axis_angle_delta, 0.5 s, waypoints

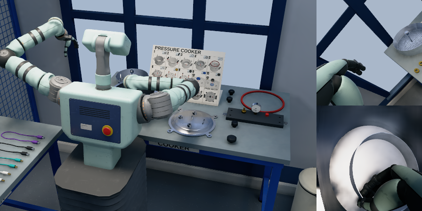R 329 -6 879, -50 -1 -86, 86 2 -50, 1, tips 13 30 105, 19 44 104, 6 45 105. L 464 378 1143, 0 0 -100, -100 0 0, 81, tips 13 22 97, 17 -100 97, 3 -101 99. Base. Camera -1162 -621 1924, 81 26 -52, 29 -96 -1

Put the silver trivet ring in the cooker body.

right position: 0.1 1.7 0.0; rotation: 0.03 0.07 -1.00 6.1; gripper: 0.1; thumb: 0.1 1.5 -0.5; index: -0.1 -0.4 -0.1; middle: -0.1 -0.6 -0.3
left position: 0.0 0.0 0.0; rotation: 1.00 0.05 -0.06 0.1; thumb: 0.0 0.0 0.0; index: 0.0 -0.1 0.0
base: 0.0 0.0 0.0
